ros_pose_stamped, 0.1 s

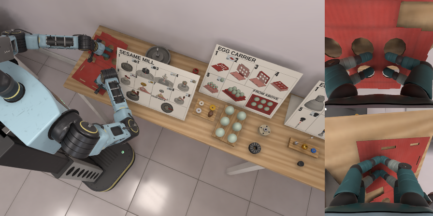R 350 89 15, -5 42 -90, -12 90 43, 0, tips 19 -1 129, 19 8 131, -19 7 130, -19 -3 128. L 513 219 33, 45 6 -89, -14 99 0, 21, tips 19 18 110, 19 -19 110, -19 -18 110, -19 17 109. Base. Camera 116 -529 1235, 26 20 -95, 62 -78 0
right_pose: {position: {x: 0.3497, y: 0.0895, z: 0.0150}, orientation: {x: 0.066, y: -0.973, z: -0.219, w: 0.013}}
right_gripper: {position: 0.0000}
right_thumb: {thumb_x: 0.0186, thumb_y: -0.0014, thumb_z: 0.1288}
right_index: {index_x: 0.0186, index_y: 0.0077, index_z: 0.1307}
right_middle: {middle_x: -0.0186, middle_y: 0.0066, middle_z: 0.1302}
right_ring: {ring_x: -0.0186, ring_y: -0.0025, ring_z: 0.1285}
left_pose: {position: {x: 0.5133, y: 0.2187, z: 0.0333}, orientation: {x: -0.067, y: 0.971, z: 0.016, w: 0.231}}
left_gripper: {position: 0.0211}
left_thumb: {thumb_x: 0.0185, thumb_y: 0.0181, thumb_z: 0.1095}
left_index: {index_x: 0.0186, index_y: -0.0192, index_z: 0.1095}
left_middle: {middle_x: -0.0186, middle_y: -0.0181, middle_z: 0.1095}
left_ring: {ring_x: -0.0186, ring_y: 0.0171, ring_z: 0.1092}
base: {forward: 0.0000, left: 0.0000, turn_left: 0.000}

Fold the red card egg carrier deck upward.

right_pose: {position: {x: 0.3487, y: 0.0891, z: 0.0095}, orientation: {x: 0.066, y: -0.974, z: -0.216, w: 0.015}}
right_thumb: {thumb_x: 0.0186, thumb_y: 0.0203, thumb_z: 0.1147}
right_index: {index_x: 0.0186, index_y: -0.0285, index_z: 0.1046}
right_middle: {middle_x: -0.0186, middle_y: -0.0285, middle_z: 0.1042}
right_ring: {ring_x: -0.0186, ring_y: 0.0278, ring_z: 0.1054}
left_pose: {position: {x: 0.5074, y: 0.2182, z: 0.0452}, orientation: {x: -0.065, y: 0.952, z: 0.022, w: 0.298}}
left_gripper: {position: 0.0063}
left_thumb: {thumb_x: 0.0185, thumb_y: 0.0121, thumb_z: 0.1065}
left_index: {index_x: 0.0186, index_y: -0.0112, index_z: 0.1055}
left_middle: {middle_x: -0.0186, middle_y: -0.0091, middle_z: 0.1045}
left_ring: {ring_x: -0.0186, ring_y: 0.0081, ring_z: 0.1032}
base: {forward: -0.0001, left: 0.0000, turn_left: 0.000}
